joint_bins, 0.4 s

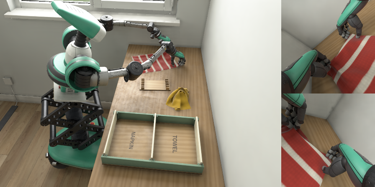R joints 93 -5 -57 38 38 -64 27, 758 41 17, 3 0 -100, 98 21 3, 34, tips 15 22 125, 21 71 125, 4 71 125, -12 72 122, -28 74 109. L joints 109 43 -95 69 90 -43 4, 743 214 33, 11 -4 -99, -91 40 -12, 0, tips 16 -50 120, 21 -58 126, 5 -46 121, -13 -49 121, -27 -51 110. Torso joints 126. Base. Camera 96 -1254 975, 22 72 -66, 96 -28 0

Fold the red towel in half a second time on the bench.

128 127 128 126 128 130 127 91 128 128 128 128 128 128 128 128 128 128 128 128 128 128 128 128 128 128 127 128 128 128 0 128 128 128 128 128 128 128 128 128 128 128 128 128 128 128 128 128 128 128
